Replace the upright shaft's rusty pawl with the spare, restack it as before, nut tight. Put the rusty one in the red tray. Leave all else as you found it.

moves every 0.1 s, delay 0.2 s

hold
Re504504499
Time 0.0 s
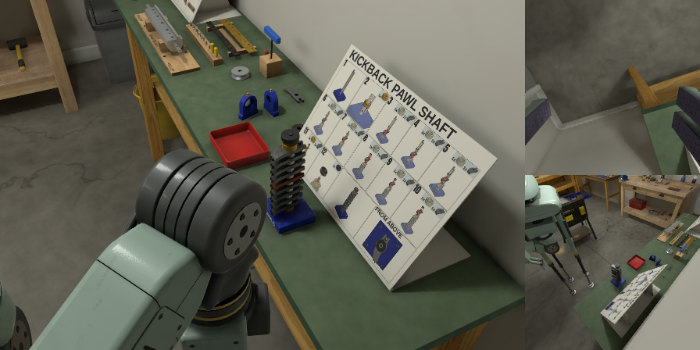C542 R487626310500600500491500600120e435604248

Re511511498
hold
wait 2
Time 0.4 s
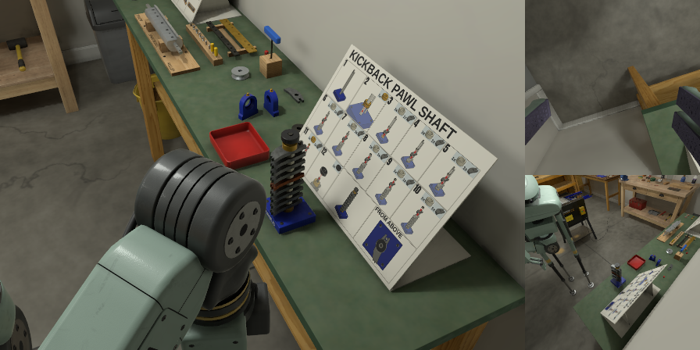C542 R487626310500600500491500600120e437606247

hold
B500501500
B500504500
B500508500
B500512500
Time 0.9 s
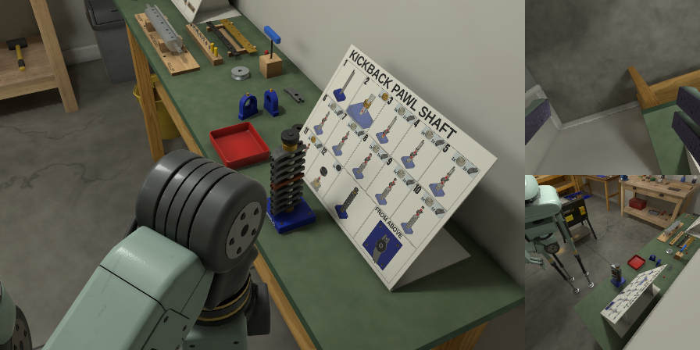C542 R487626310500600500491500600120e438607247

B500515500
B500518500
B500521500
B500524500
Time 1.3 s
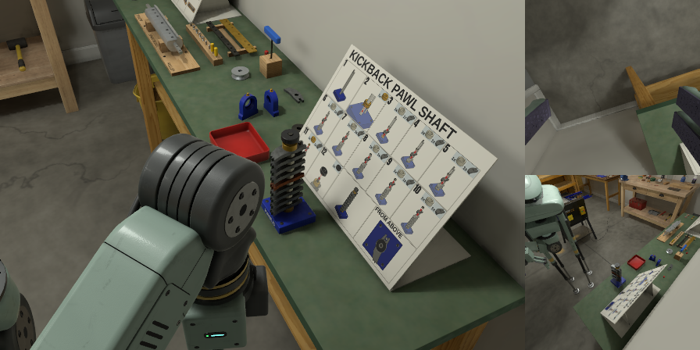C542 R486626316500600500491500600120e437607252

B501527500
B501530500
B500532500
B500534501
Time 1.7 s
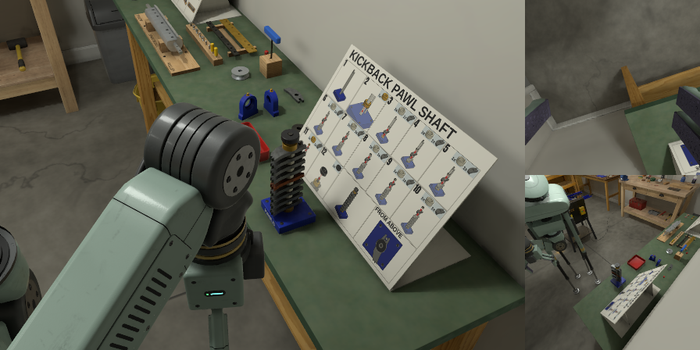C542 R486626327500600500491500600120e436607262

B500536501
B500539500
B500541500
B501542500
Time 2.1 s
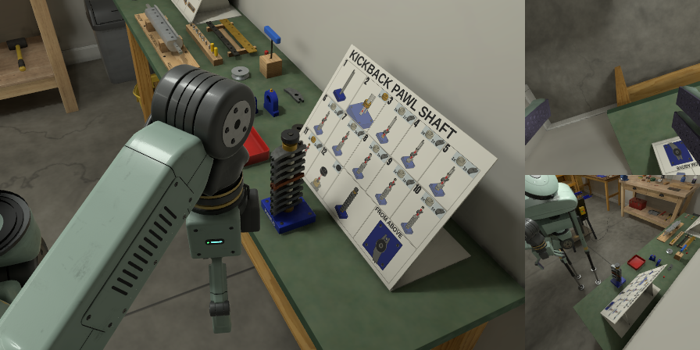C542 R485626342500600500491500600120e436607277

B501543500
B500543500
B500544500
B500545500
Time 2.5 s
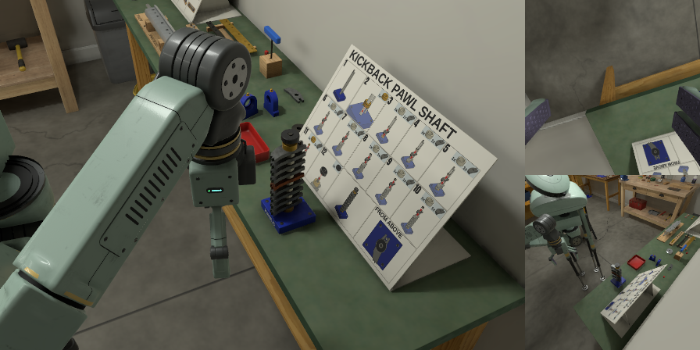C542 R483626360500600500491500600120e434607295

B500546501
B500546501
B501545500
B501543500
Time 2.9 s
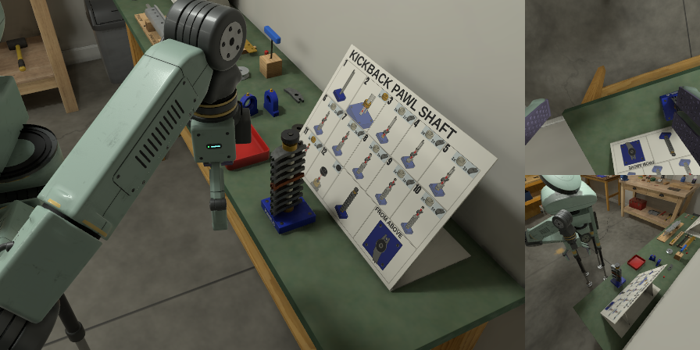C542 R481626380500600500491500600120e432607314

B501543500
B500543500
B500542500
B500540500
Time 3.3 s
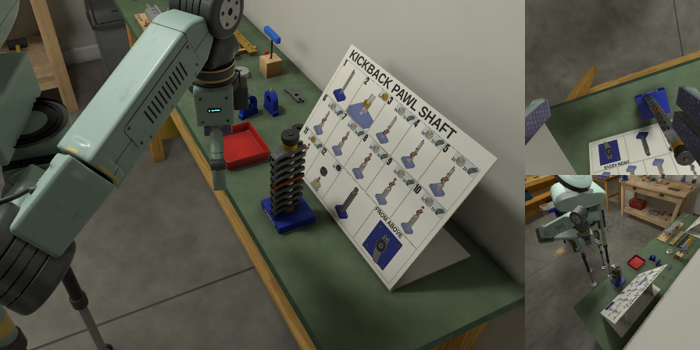C542 R480626399500600500491500600120e431607334

B500538500
B500534501
B500532501
B501530500
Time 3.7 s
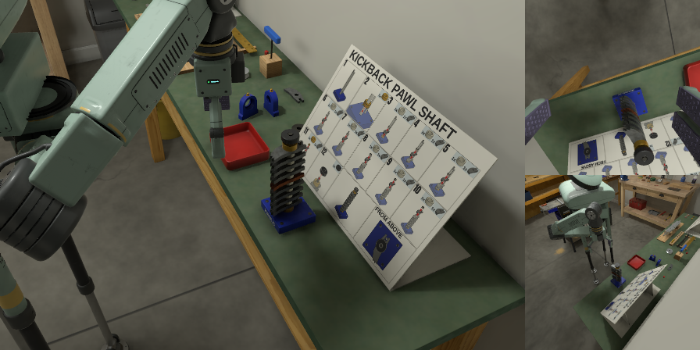C542 R479626416500600500491500600120e430607351

B501528500
B500526500
B500523500
B500519500
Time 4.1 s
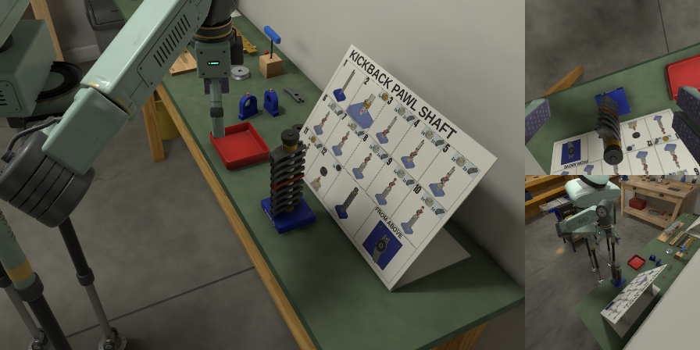C542 R478626429500600500491500600120e429607364

B500516500
B500512500
B500509500
B500506500
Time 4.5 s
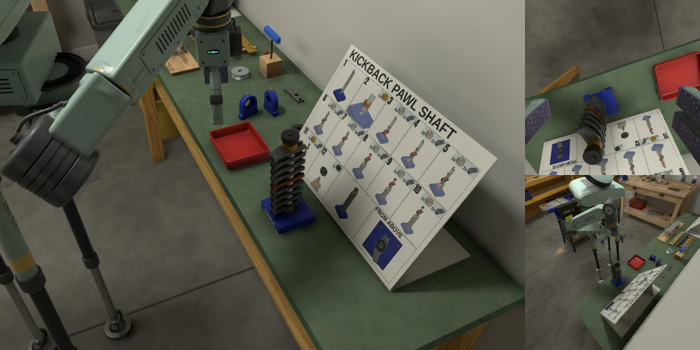C542 R477626437500600500491500600120e428607373

hold
hold
hold
R504500500500515500470e489487503
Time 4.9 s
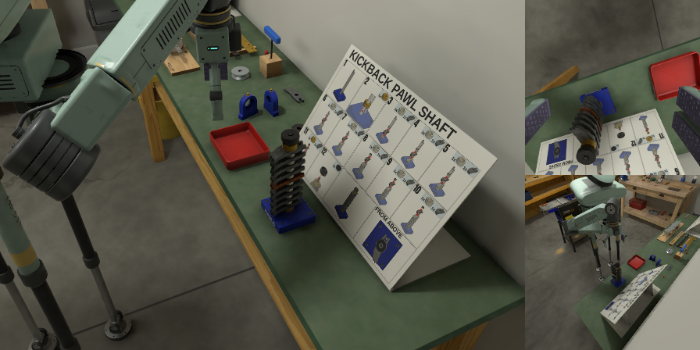C542 R477626439500600500491500600120e428607376

R507501501500529500500e489484504
R508501501500535500500e500494503
R509502501500535500500e506501501
R509502501500534500500e505500502
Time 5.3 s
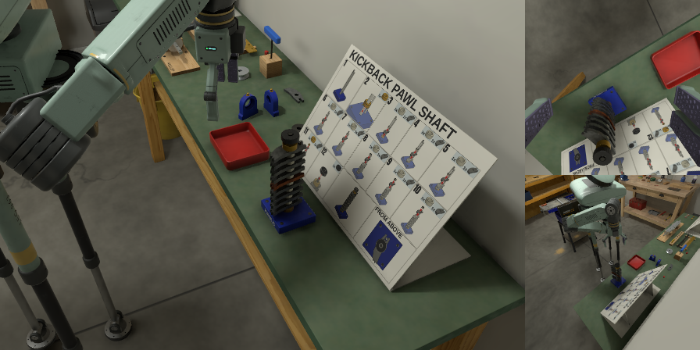C542 R479626439500600500519500598114e425603377

R508501501500535500500e504499502
R508501501500536500500e504499502
R509502501500534499500e504499502
R509502501500534499500e504499502
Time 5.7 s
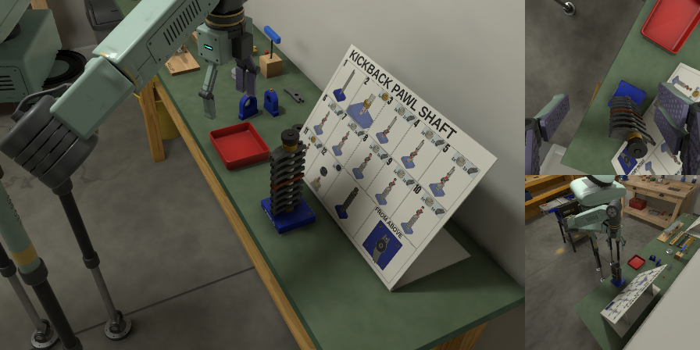C542 R482627440499600500566500575090e427603378

R508501501500534500500e504499502
R508501501501536500500e504499502
R509502501500535500500e504499502
R509502501500535500500e505499503
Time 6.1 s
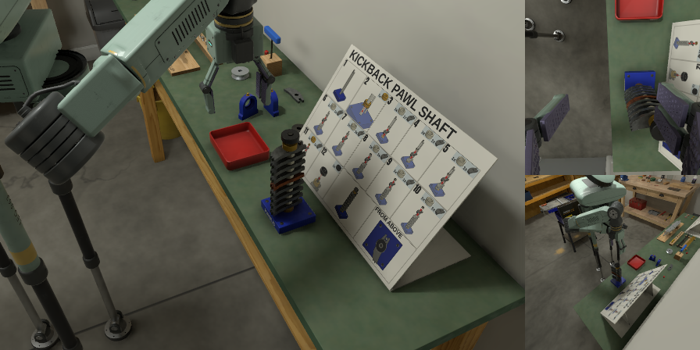C542 R486627440500600500595500533090e429602379

R509501501500535500500e505500502
R508501501500535500500e503497503
R508502501500535500500e502497503
R508502501500535499500e504499502
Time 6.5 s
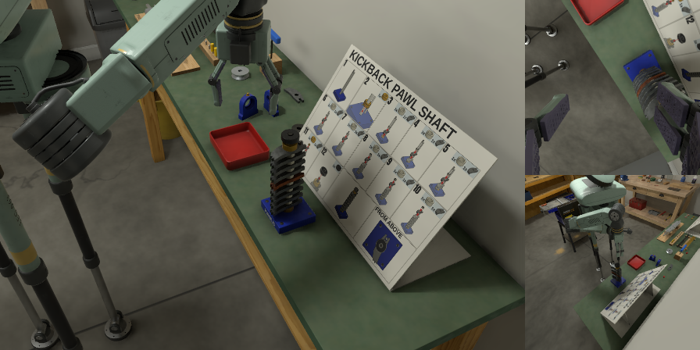C542 R490628441500600500598500480090e431602380

R509501501500535499500e504498503
R509501501500535500500e505499503
R509502501500535500500e506500503
R509502501500535500500e502496503
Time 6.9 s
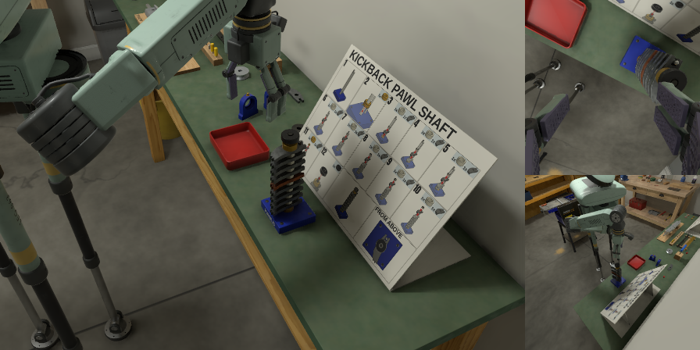C542 R494629441500600500575500434090e433600382

R508501501500534500500e504499503
R508501501500535500500e503497503
R509502501500536500500e504499503
R508502501500535500500e505500503
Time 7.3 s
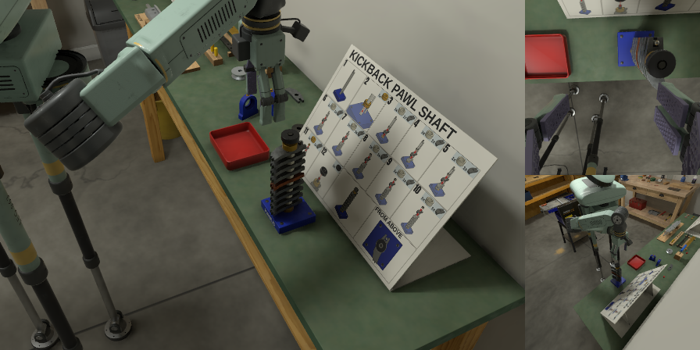C542 R497629442500600500531500405090e435600383

R508502501500534500500e503498503
R509501501500535500500e505500502
R508501501500535499500e504498503
R508502501500535500500e500493505
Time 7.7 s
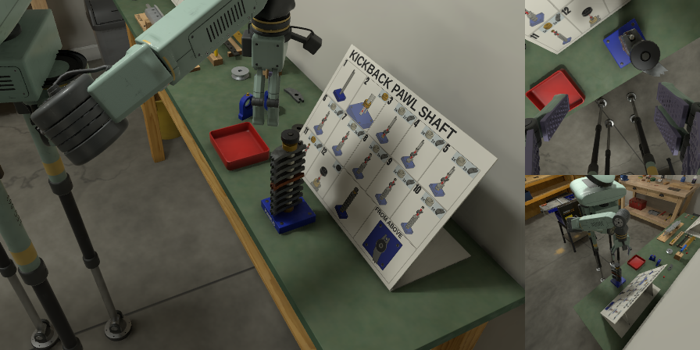C542 R501630442500600500479500402090e437599385

R508502501500535500500e504498504
R509501501500534500500e507501503
R509502501500535500500e509505502
R509502501500536500500e506501503
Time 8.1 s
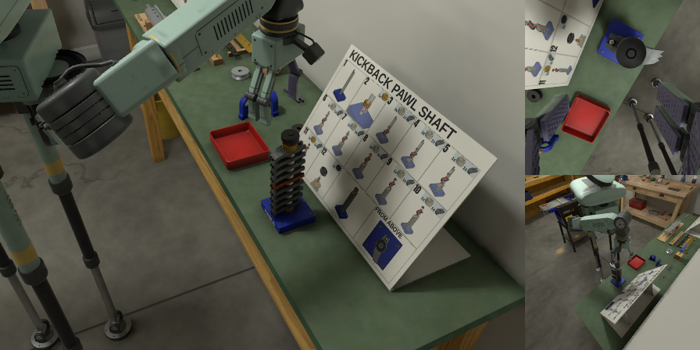C542 R504631442500600500433500426090e438597386

R509502501500535500500e506501503
R508501501500534500500e506501503
R507501501500532500500e503497504
R505501500500520500500
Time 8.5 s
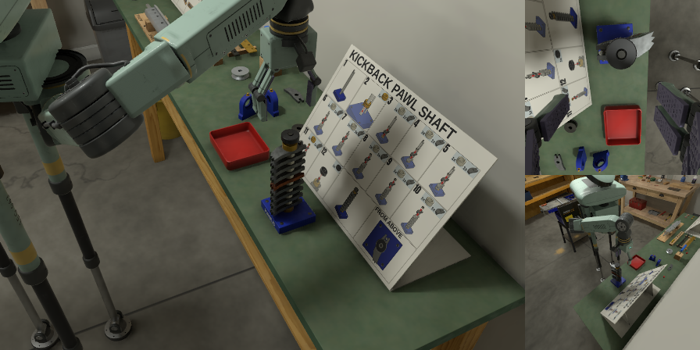C542 R508631443500600500405500470090e442598388

R502500500500507499500
hold
hold
R500500493500501500460
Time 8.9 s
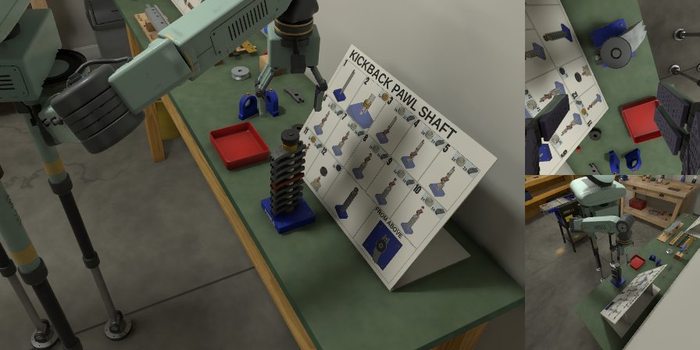C542 R510632443500600500400500494090e442597389

R499501486500503500460
R499502480500505500460
R499502479500505500460
R500504480500505500464
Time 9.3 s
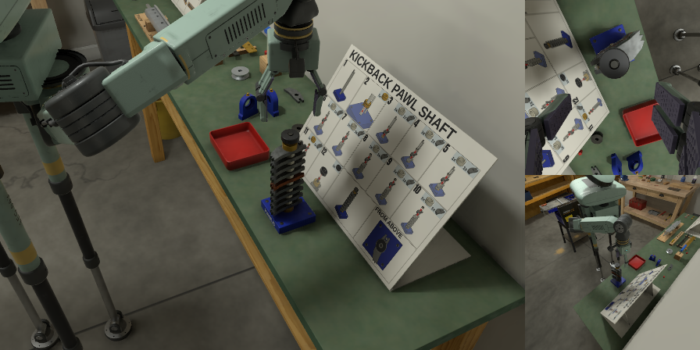C542 R510632439500600500400500497082e441597388

R500506485500504500500
R500509491
R500510496
R500511499
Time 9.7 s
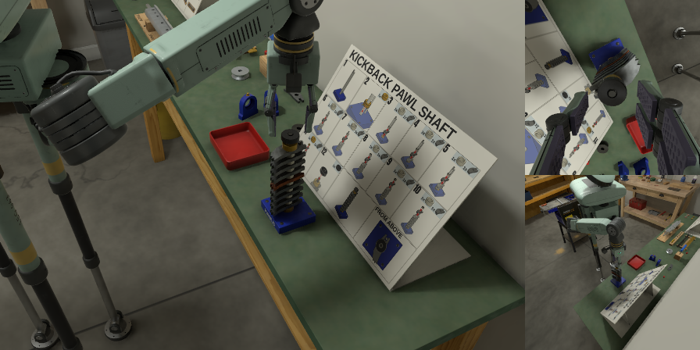C542 R510634431500600501400500504047e437599385

R500510500
R500506500
hold
hold
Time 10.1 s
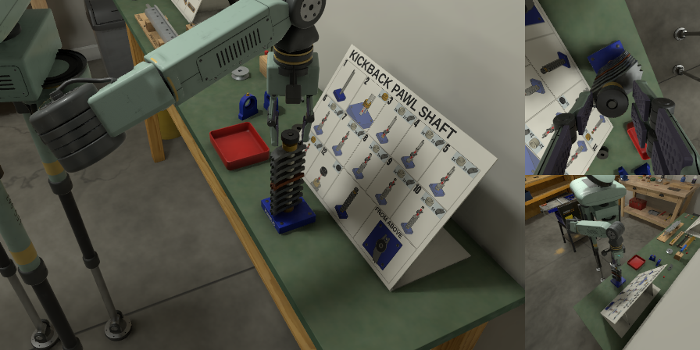C542 R510639431500600500400500503042e436601383

R500500500500500500482
hold
hold
hold
hold
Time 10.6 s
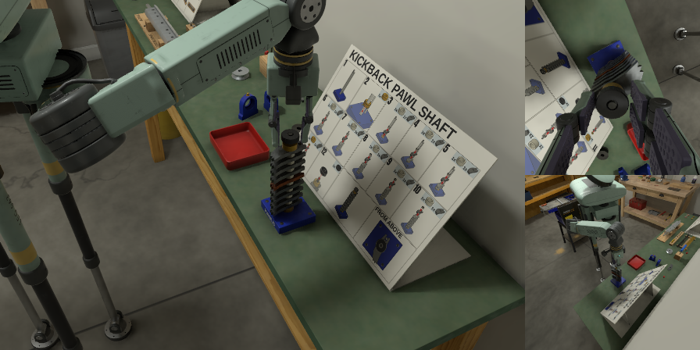C542 R510639431500600500400500504035e436601383

hold
hold
R499500500500500501490
hold
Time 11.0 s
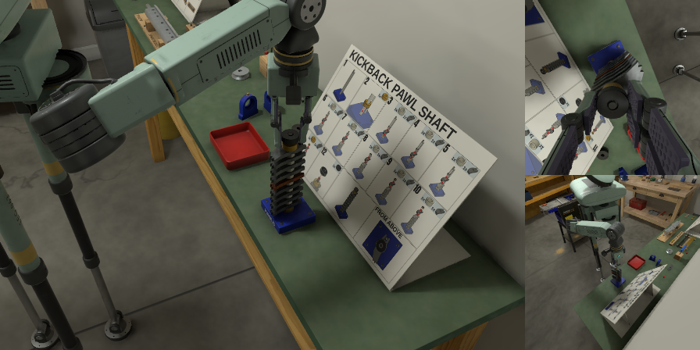C542 R510639431501600500400501504032e436601383

hold
hold
hold
R500500500500493500500
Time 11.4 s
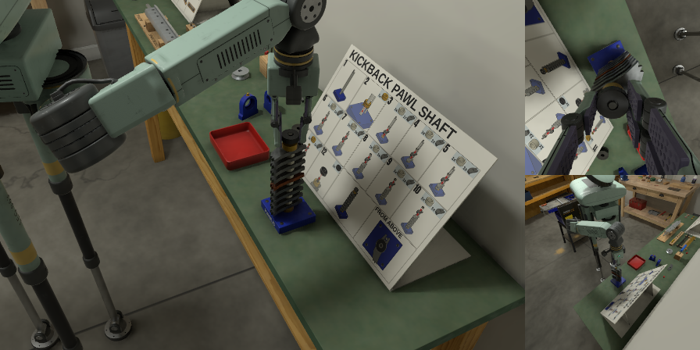C542 R510639431500600500400500504031e436601383

R500500500500485500500
R500500500500475501500
R499500500500465500500
R499500500500454500500e511519496
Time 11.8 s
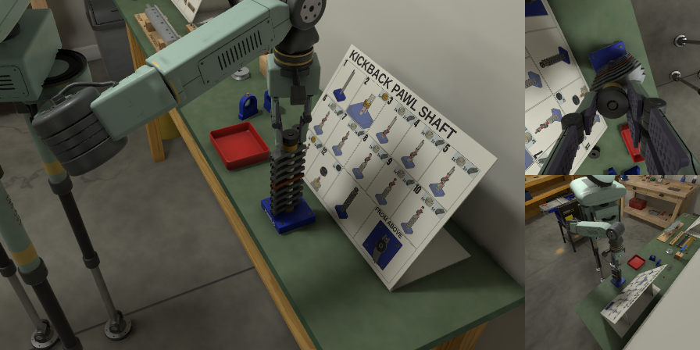C542 R510639431500600500401500489031e437602383

R499499500499446500500
R499499500500442500500e506509499
R499499500500442500500e501501500
R499500500499442500500e499498500
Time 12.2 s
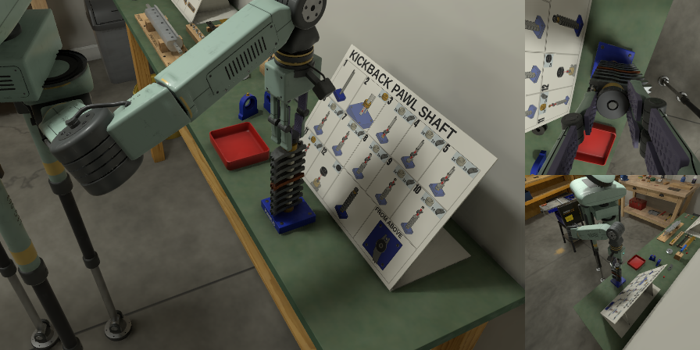C542 R510639431500600500432500427031e441609381

R499500500499443500500e501501500
R499500499500442500500e500501500
R499500499500441500500e498498500
R499500499499443500500e500500500
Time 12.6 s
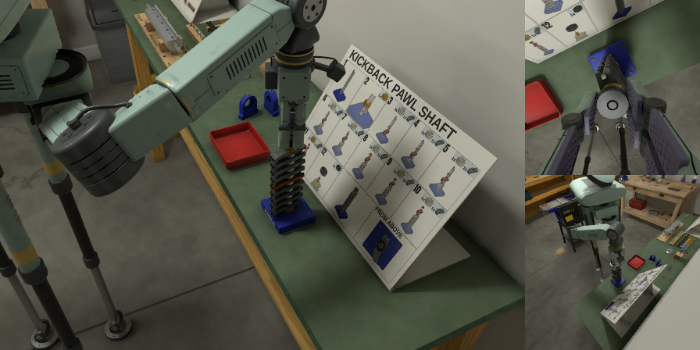C542 R510639431500600500512500401031e441610381

R499500499500442500500e500500500
R499500499500443500500e500501500
R499500499500442499500e498497500
R500500499500441499500e499500499
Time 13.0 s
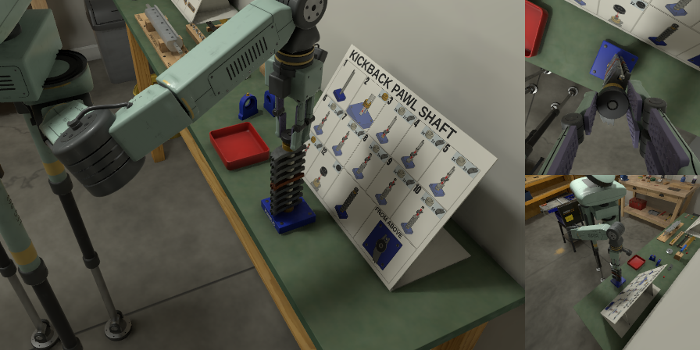C542 R510639431500600501583501444031e441610381

R500500499500441499500e499498500
R500500499499441499500e501502500
R500500499500442499500e499500500
R500500499500443499500e498498500
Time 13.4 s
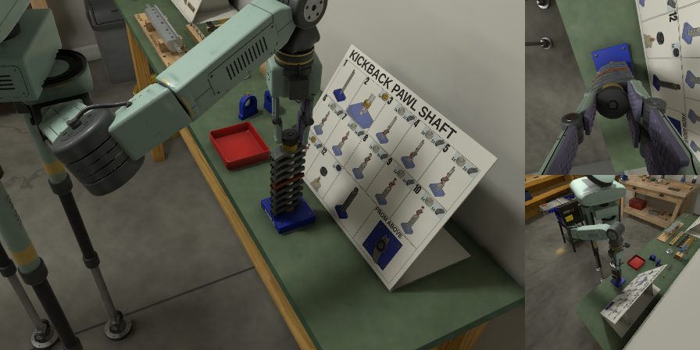C542 R510638431499600500596500528031e441609381

R500500499500443499500e498499499
R500500499500442499500e500501499
R500500499500445499515e499501499
R500500499500465500513
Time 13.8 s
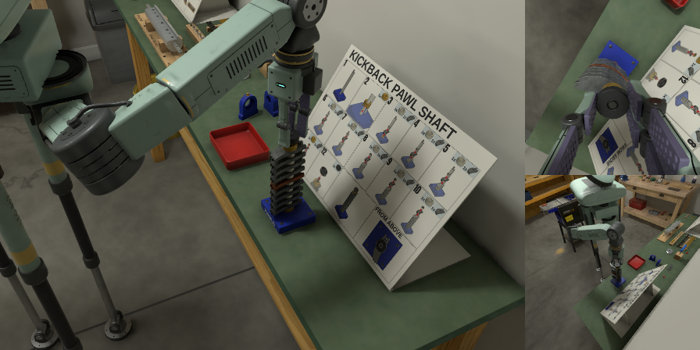C542 R510638431500600500541500591031e441609381

R500500500500485500500
hold
hold
hold
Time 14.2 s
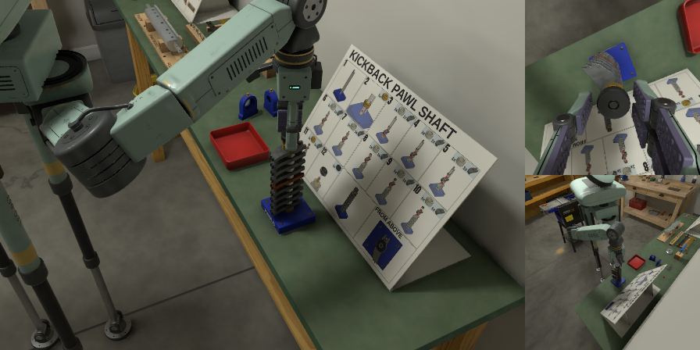C542 R510638431500600500498500600045e442610381

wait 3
R500500500500524500500
R500500500500549500500e488481503
R500499500500560500500
R500499500501560500500
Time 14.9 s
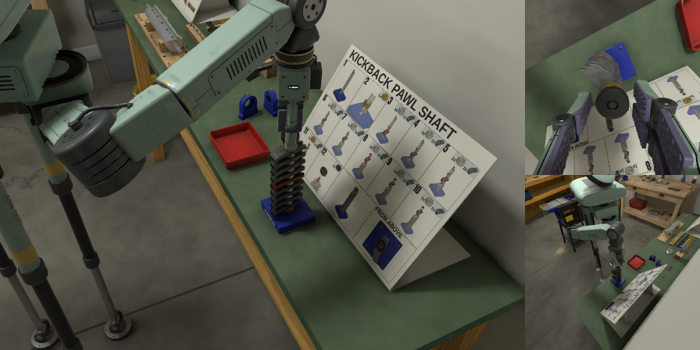C542 R510638431500600500511500599044e441609381

R500500499501560500500e493489502
R500500499500560500500e499499499
R500500500500559500500e499499500
R500500500500561500500e500501500
